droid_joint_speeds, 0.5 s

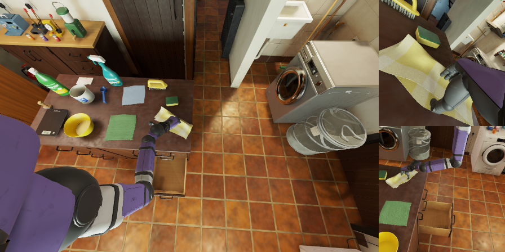R joints -99 -10 91 34 -42 8, 54 399 607, 4 6 -100, 51 86 7, 63, tips 15 9 122, 21 87 123, 4 87 123, -12 88 119, -28 88 105. Torso joints 590. Base. Camera 197 56 1476, -2 36 -93, 100 6 0

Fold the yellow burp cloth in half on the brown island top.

[0.02, -0.02, 0.13, -0.06, -0.08, -0.09, 0.26, 0.000, 0.003, 0.000, 0.000, 0.000, 0.000, 0.000, 0.000, 0.000, 0.000, 0.000, 0.000, 0.000, 0.000, 0.000, 0.000, 0.000, 0.000, 0.000]
